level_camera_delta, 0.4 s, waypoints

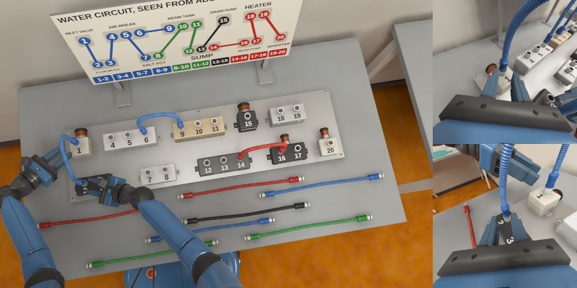R -417 1257 122, -86 46 22, 23 -2 97, 29. L -511 1233 233, 51 48 71, 80 4 -60, 29. Base. Camera 1361, 0 98 21, 100 0 0

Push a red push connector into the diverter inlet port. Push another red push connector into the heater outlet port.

R555516482499481457500 L472529429475520547500 B500500500
